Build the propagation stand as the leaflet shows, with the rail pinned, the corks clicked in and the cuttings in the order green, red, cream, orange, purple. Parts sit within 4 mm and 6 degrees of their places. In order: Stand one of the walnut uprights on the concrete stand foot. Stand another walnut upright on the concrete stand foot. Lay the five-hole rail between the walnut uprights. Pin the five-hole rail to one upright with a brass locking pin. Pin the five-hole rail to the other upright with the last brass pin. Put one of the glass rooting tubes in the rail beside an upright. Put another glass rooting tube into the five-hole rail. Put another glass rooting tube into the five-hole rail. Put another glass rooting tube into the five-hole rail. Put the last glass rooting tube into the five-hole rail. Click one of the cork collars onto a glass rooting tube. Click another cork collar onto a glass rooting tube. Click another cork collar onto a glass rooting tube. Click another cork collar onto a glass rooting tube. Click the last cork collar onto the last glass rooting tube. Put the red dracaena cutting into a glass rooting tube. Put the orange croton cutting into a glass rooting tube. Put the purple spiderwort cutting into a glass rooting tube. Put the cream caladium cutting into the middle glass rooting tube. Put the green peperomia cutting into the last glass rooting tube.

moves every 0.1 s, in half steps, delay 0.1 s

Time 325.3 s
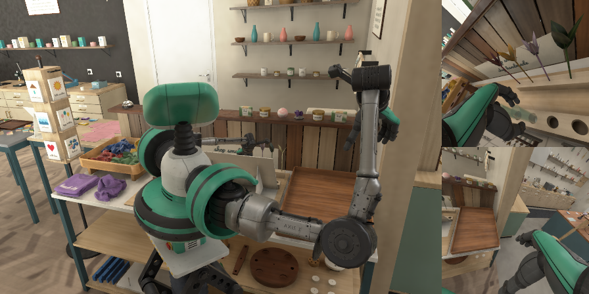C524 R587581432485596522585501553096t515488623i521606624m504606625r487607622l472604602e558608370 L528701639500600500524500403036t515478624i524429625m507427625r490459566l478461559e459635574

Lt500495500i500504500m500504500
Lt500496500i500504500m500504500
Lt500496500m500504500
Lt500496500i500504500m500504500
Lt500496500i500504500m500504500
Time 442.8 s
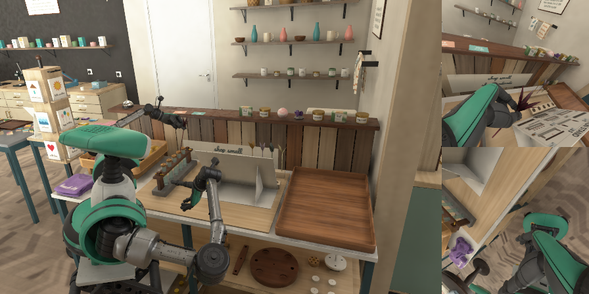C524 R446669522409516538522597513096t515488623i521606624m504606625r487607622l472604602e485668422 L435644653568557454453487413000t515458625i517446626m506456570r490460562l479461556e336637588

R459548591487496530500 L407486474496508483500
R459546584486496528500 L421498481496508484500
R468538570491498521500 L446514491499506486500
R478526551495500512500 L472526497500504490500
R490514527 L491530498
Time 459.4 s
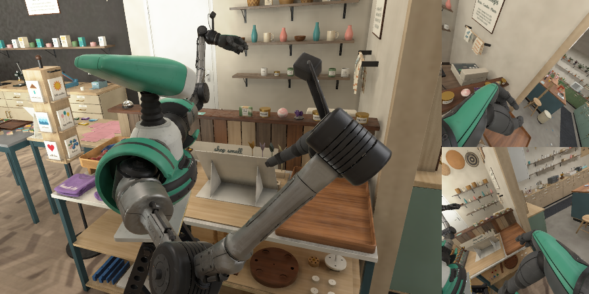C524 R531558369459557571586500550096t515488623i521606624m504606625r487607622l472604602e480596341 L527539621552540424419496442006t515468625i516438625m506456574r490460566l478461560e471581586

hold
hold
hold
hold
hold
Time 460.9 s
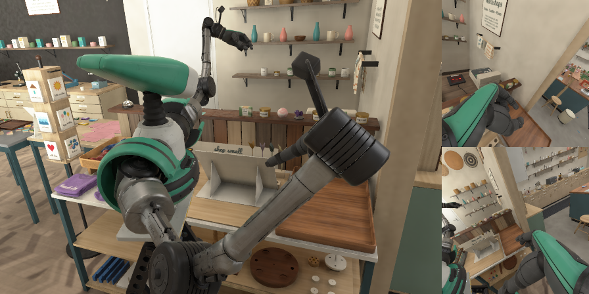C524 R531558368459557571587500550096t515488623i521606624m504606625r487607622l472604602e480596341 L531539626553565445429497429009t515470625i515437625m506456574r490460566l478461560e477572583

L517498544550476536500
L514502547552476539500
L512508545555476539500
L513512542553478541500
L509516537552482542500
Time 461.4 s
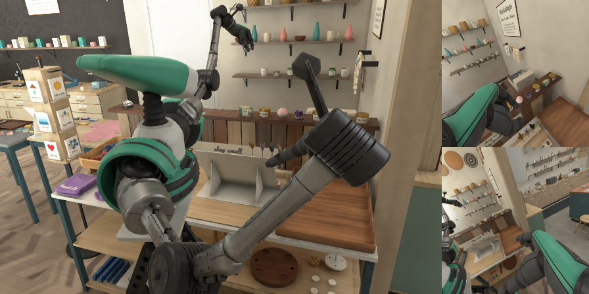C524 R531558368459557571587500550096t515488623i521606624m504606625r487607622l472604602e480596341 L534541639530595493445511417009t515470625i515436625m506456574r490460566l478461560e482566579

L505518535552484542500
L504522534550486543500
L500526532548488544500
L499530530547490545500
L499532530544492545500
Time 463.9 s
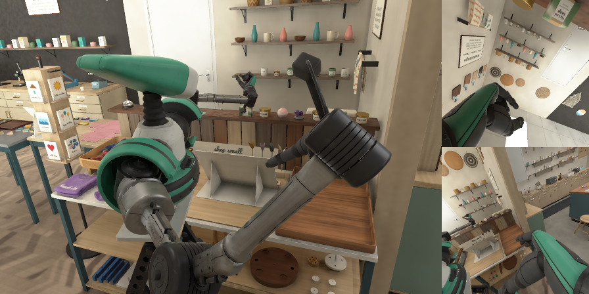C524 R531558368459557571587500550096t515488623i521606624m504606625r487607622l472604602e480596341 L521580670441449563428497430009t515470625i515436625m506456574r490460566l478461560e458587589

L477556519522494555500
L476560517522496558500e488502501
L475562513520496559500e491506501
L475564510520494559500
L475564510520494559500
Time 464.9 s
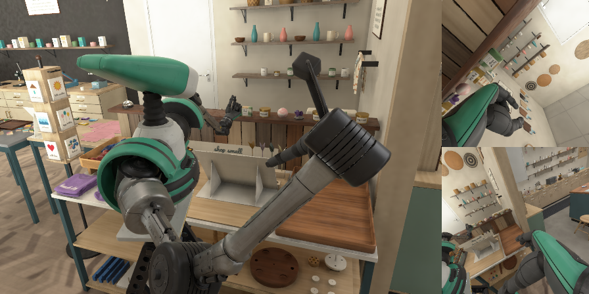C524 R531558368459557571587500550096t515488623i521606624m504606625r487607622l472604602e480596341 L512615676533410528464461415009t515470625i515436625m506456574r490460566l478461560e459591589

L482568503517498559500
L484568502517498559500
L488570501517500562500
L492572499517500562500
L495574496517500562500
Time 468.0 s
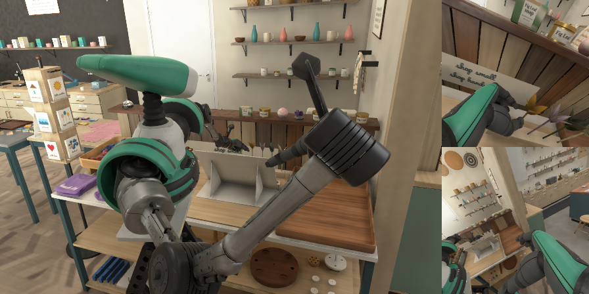C524 R530558368459557571587500550096t515488623i521606624m504606625r487607622l472604602e480596341 L530689668583556497504489401009t515470625i515436625m506456574r490460566l478461560e470606586

L527506500
L523506498
L520504498
L513502501
hold
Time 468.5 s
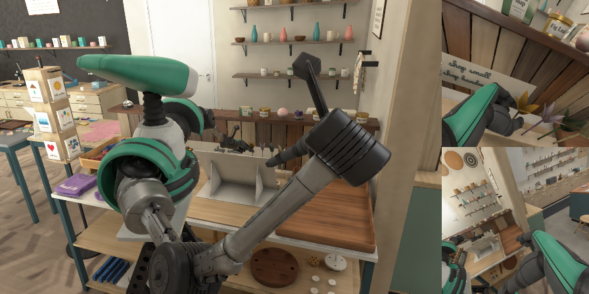C524 R531558368459557571587500550096t515488623i521606624m504606625r487607622l472604602e480596341 L537691668583556497504489401009t515470625i515436625m506456574r490460566l478461560e474612583

hold
hold
hold
L499500498501502502500t500498500i500501500
L499502498t500494500i500505500
hold
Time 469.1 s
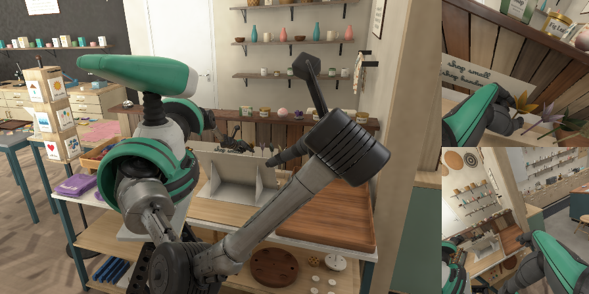C524 R531558368459557571587500550096t515488623i521606624m504606625r487607622l472604602e480596341 L537691668582557496503489401008t515469625i515437625m506456574r490460566l478461560e474612583

Lt500495500i501505500
Lt500495500i501505500
Lt500495500i501505500
Lt500495500i500505500
Lt500495500i500505500
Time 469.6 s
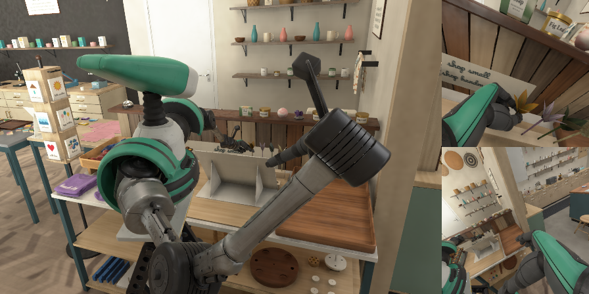C524 R531558368459557571587500550096t515488623i521606624m504606625r487607622l472604602e480596341 L537691668582557496503490401000t515461625i516445626m506456574r490460566l478461560e474612583

Lt500497499i500503499
Lt500497498i500503498m500500498r500500498l501500498
Lt500493498i501506498m500500497r500500497
Lm500500497l501500497
R500502503 L500496500i500502499m500500497r500499498
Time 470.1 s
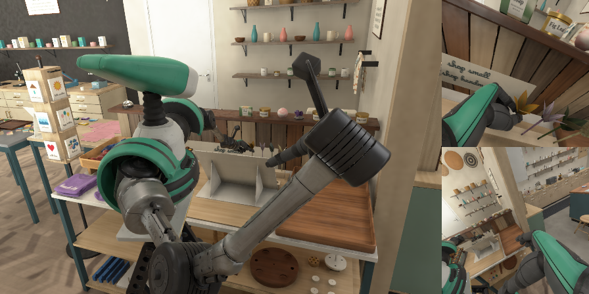C524 R531558368459557571587500550096t515488623i521606624m504606625r487607622l472604602e480596341 L537691668582557496503489401000t515462625i517450625m506456572r490460564l479461558e474612583

R500516514501504504500e481510491 L500480500r500499498
R502530528503508508500e457516481 L500460500
R503546542504514512500e441526478 L500448500
R504560554506518515500 L498442497
R506566564507520520500e442536487 L497436485
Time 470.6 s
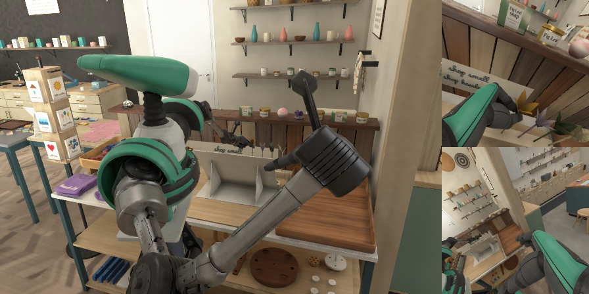C524 R531567377461551576591506542096t515488623i521606624m504606625r487607622l472604602e469601337 L537681668582557497503490401000t515462625i517449625m506456569r490459562l479461556e468600587

R510570569508520521500e448534493 L495434469
R512576572508520521500e448534495 L497434443497502500500
R513580574509522523500e452528498 L501436421492504499500
R513582574512522524500e458528500 L508440408484510499500
R513582574512520524500 L516444408480516497500t502492498l500499499
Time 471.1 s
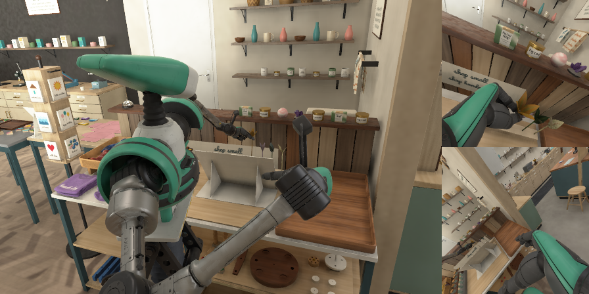C524 R534585396466539586594522527096t515488623i521606624m504606625r487607622l472604602e458608335 L537665655582556494502486401000t514461625i517449625m506456569r490459562l479461556e453584589

R513584574512518524500 L525446411477518495500
R516584574512518524500 L533444415475520493500
R516584574513518525500 L539442416480522492500
R514582576513516525500 L543442418483522490500
R513584574513516525500 L548442422486524490500
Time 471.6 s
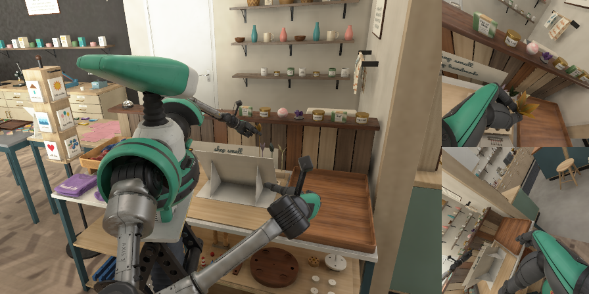C524 R538608416474521594590541516096t515488623i521606624m504606625r487607622l472604602e453616337 L545649631582548469484468407000t515461625i517449625m506456569r490459561l479460555e439577586

R515584573513514525500 L553444423489526491500
R516584574512512528500 L558444422493526490500
R516584574512512528500 L559444421496526488500
R515584573511510526500 L562446424499526488500
R513584574511508526500 L562446429505526489500
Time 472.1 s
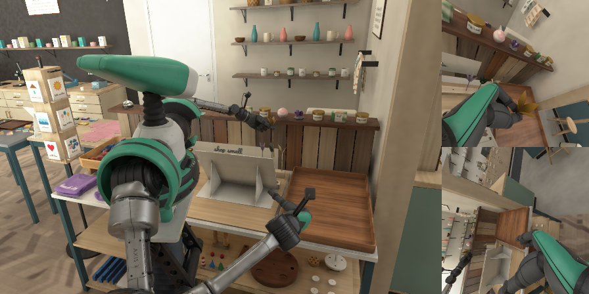C524 R541630437481504598578561513096t515488623i521606624m504606625r487607622l472604602e457627343 L560634609577537448460465416000t515461625i517450625m506456569r490459561l479460555e435584586

R513584574512508528500 L562450429507526490500
R512586572512506528500 L564452428507526490500
R514588571511504526500 L567454428510528490500
R514588571510502527500 L569456431514528492500
R512584572509502526500 L570460429515526494500
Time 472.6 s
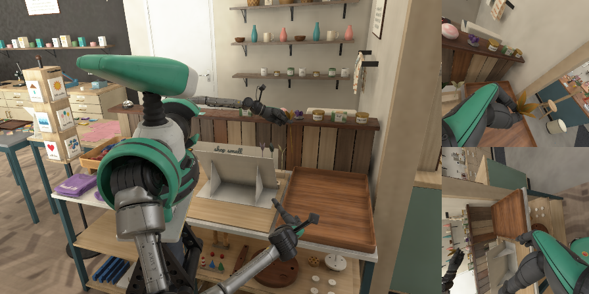C524 R545655459487486598559578519096t515488623i521606624m504606625r487607622l472604602e465644360 L579619587563537431434477428000t515461625i517450625m506456569r490459561l479460555e450588589

R509582572509500526500 L568462427515526494500
R508580570507498524500 L569466424517526496500
R507576569506498523500 L572470422518524494500
R505572563504500519500 L574476421517522496500
R507566554502500516500 L573480424515518497500
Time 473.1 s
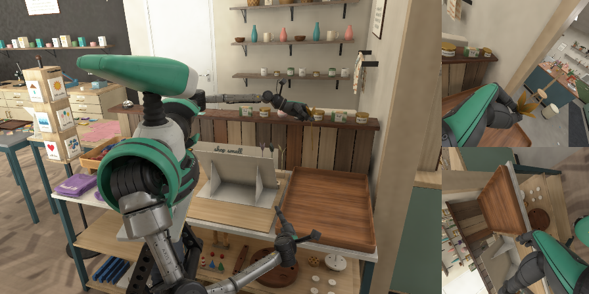C524 R547676478490476597541588526096t515488623i521606624m504606625r487607622l472604602e471653378 L599611566547546425418491443000t515461625i517450625m506456569r490459561l479460555e471590587

R506554543 L568488430509510499500
R505538531500500503500 L559494438504504499500
R502520516 L544498452e546496482
L528500468e529492489
L513498484
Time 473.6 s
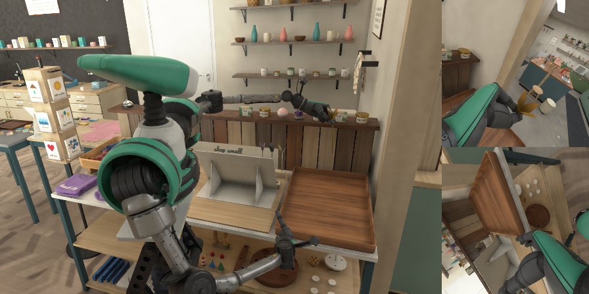C524 R548685485490475596537589527096t515488623i521606624m504606625r487607622l472604602e474655387 L613610552543550425415494448000t515461625i517450625m506456569r490459561l479460555e485590583

hold
hold
hold
B499500501
B493499510
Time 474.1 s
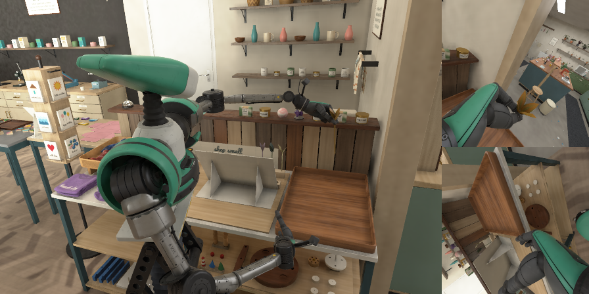C524 R548685485490476596537589526096t515488623i521606624m504606625r487607622l472604602e473655386 L614610551543550425415494447000t515461625i517450625m506456569r490459561l479460555e487590582

B482496526
B469493543
B461491555
B457490560
B458490559
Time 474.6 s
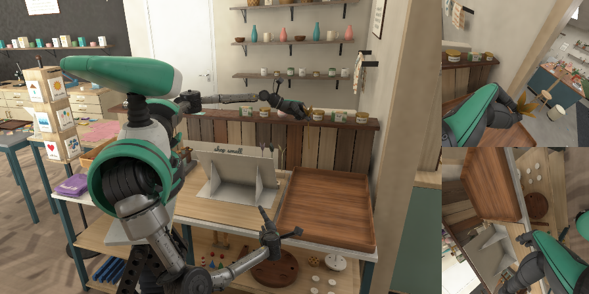C524 R525684498474476593532589532096t515488623i521606624m504606625r487607622l472604602e468655389 L579609575555549433425494434000t515461625i517450625m506456569r490459561l479460555e449590584

B463491551
B474494537
B487497519
B494502512
B491508521
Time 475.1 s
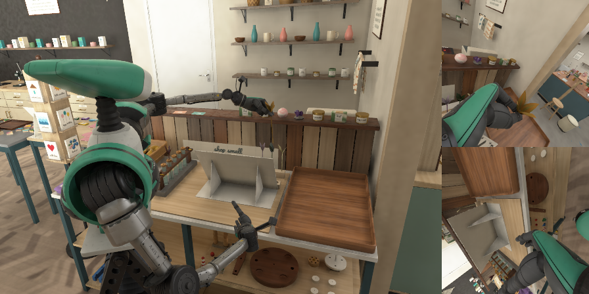C524 R508684504464476590529589536096t515488623i521606624m504606625r487607622l472604602e465655390 L552609586563549440433494426000t515461625i517450625m506456569r490459561l479460555e424590581

B484515537
B477521551
B474524558
B473523559
B476521554
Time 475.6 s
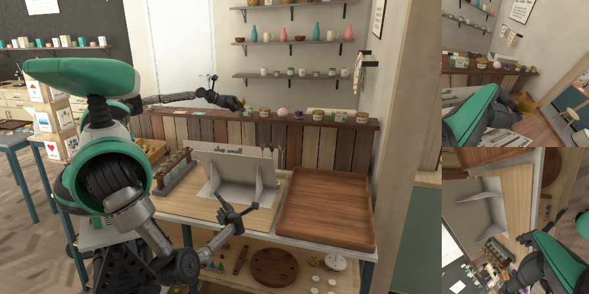C524 R485684527449476582522589540096t515488623i521606624m504606625r487607622l472604602e463655404 L515610615572549451447494415000t515461625i517450625m506456569r490459561l479460555e393590587

R509502495500500502500 B482517542
B490510526
B497505513
B501510514
B502521526
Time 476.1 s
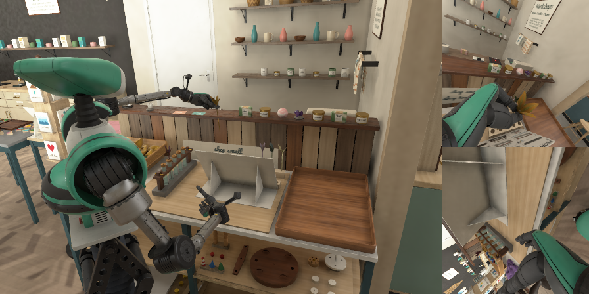C524 R469685540439475575516589543096t515488623i521606624m504606625r487607622l472604602e460655418 L488609630577550461458494410000t515461625i517450625m506456569r490459561l479460555e364590588

B503531540
B503539550
B503544556
B503543556
B503538551
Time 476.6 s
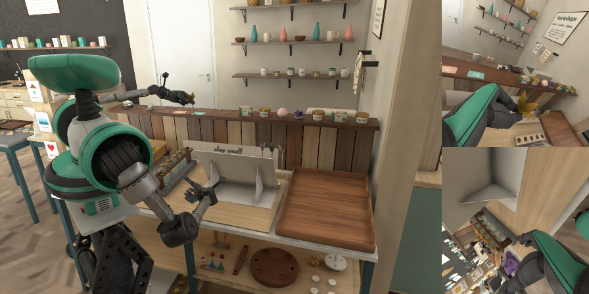C524 R443685572426476563508589544096t515488623i521606624m504606625r487607622l472604602e458655449 L444610666584549476476493403000t515461625i517450625m506456569r490459561l479460555e333590599

B503530541
B502520527
B501509512
hold
hold
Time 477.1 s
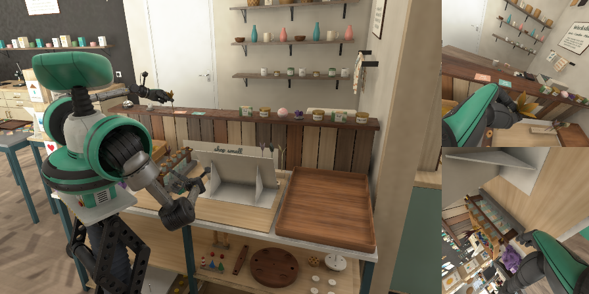C524 R431685584421476556504589545096t515488623i521606624m504606625r487607622l472604602e456655463 L424610677585549483484494402000t515461625i517450625m506456569r490459561l479460555e318590601

hold
hold
hold
hold
hold
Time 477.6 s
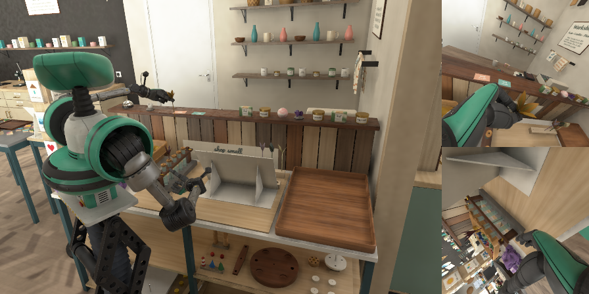C524 R431685584421476556504589545096t515488623i521606624m504606625r487607622l472604602e456655463 L424610676585549483484494402000t515461625i517450625m506456569r490459561l479460555e318590601

hold
hold
R500498500 L500502500
Re505506497 L500508500e500516500
Re507514496 L500514500e500528500
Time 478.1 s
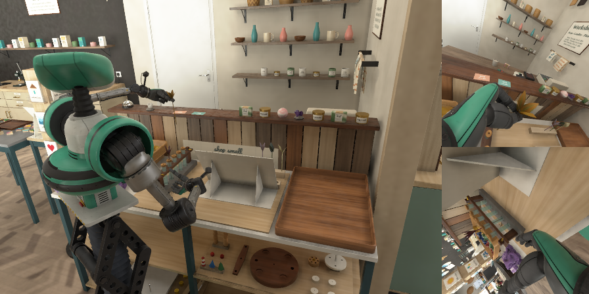C524 R431684583421475556504589545096t515488623i521606624m504606625r487607622l472604602e456655463 L425610676585550483484494401000t515461625i517450625m506456569r490459561l479460555e318591601

Re508520494 L500522500e500534500
Re512522495 L500522500e500534500
Re514524493 L500528500e500538500
R500496498e514528493 L500532500e500544500
Re516532494 L500534500e500546500
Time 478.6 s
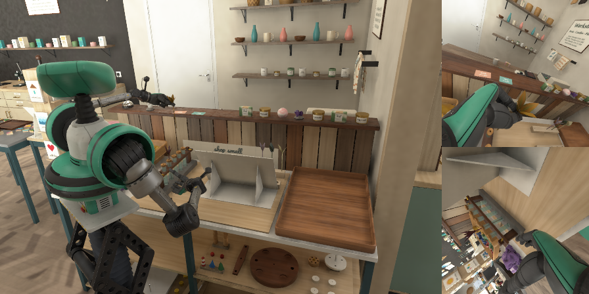C524 R431685583421476556504589545096t515488623i521606624m504606625r487607622l472604602e459661461 L425618676585550483484494401000t515461625i517449625m506456569r490459561l479460555e318601601

Re518534494 L500538500e500548502
Re517536496 L500540500e500550502
Re517534498 L500540500e500550502
Re517532498 L500540500e500548502
R500498500e516532500 L500540498e500546502
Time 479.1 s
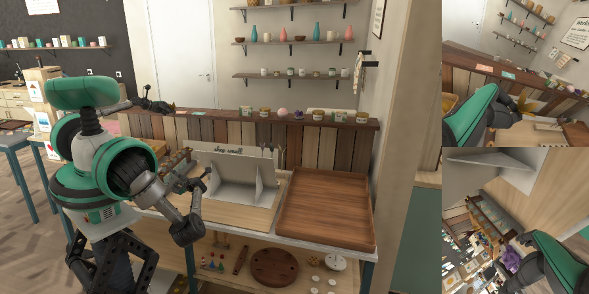C524 R431684583421476556504589545096t515488623i521606624m504606625r487607622l472604602e463669460 L425628676585550483484494401000t515461625i517449625m506456569r490459561l479460555e318612602

Re516534500 L500538498e500546502
Re516534500 L500538500e500546502
R500500500e516534502 L500534500e500544502
Re514530501 L500528500e500540502
Re512526503 L500524500e500534502
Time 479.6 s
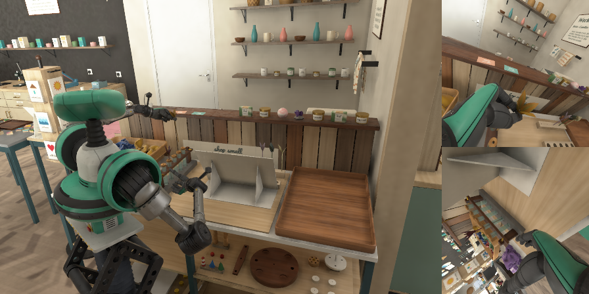C524 R431685583421476556504589545096t515488623i521606624m504606625r487607622l472604602e468680460 L425640676585550483484494401000t515461625i517449625m506456569r490459561l479460555e318627602

Re510520502 L498520500e500528502
R500500500 L499516498e498522500
R500502500 L500510498e500516500
L500504500e502510500
hold
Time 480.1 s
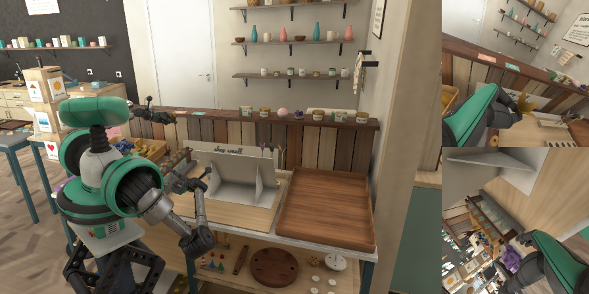C524 R431685584421476556504589545096t515488623i521606624m504606625r487607622l472604602e470683460 L425643676585550483484494401000t515461625i517449625m506456569r490459561l479460555e318632602

hold
hold
L502516499493508502500
L504528499488516505500
L506534499486520505500
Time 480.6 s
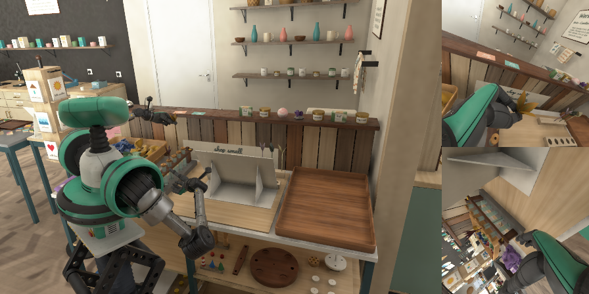C524 R431684583421475556504589545096t515488623i521606624m504606625r487607622l472604602e470683460 L425646676583550476478489403000t515460625i517449625m506456569r490459561l479460555e320634603

L506530499488518505500
L504518499493510504500
L500504498498504501500
hold
hold
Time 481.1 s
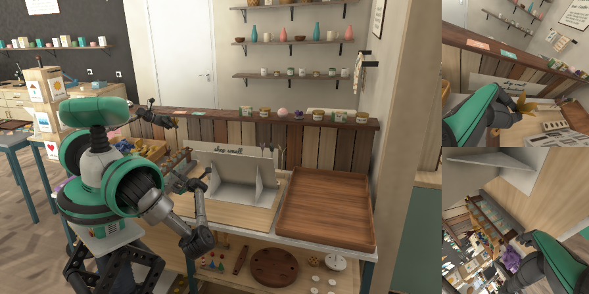C524 R431685584421475556504589545096t515488623i521606624m504606625r487607622l472604602e470683460 L426650675579550466470483406000t515460625i517449625m506456569r490459561l479460555e325636605

hold
R500500500
L500502500
hold
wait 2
L498500501500500498500
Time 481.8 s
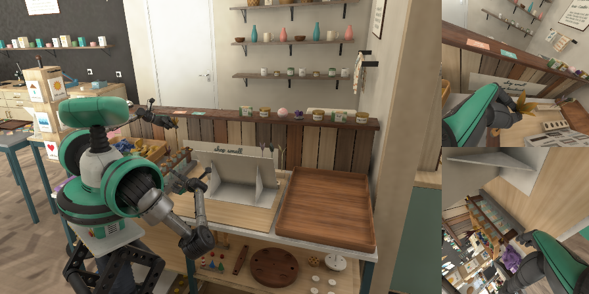C524 R431684583421475556504589545096t515488623i521606624m504606625r487607622l472604602e470683460 L426650675579550466470483406000t515460625i517449625m506456569r490459561l479460555e325636605

L496500501503500497500
L496502501
L498504500
L498506500
L500508500
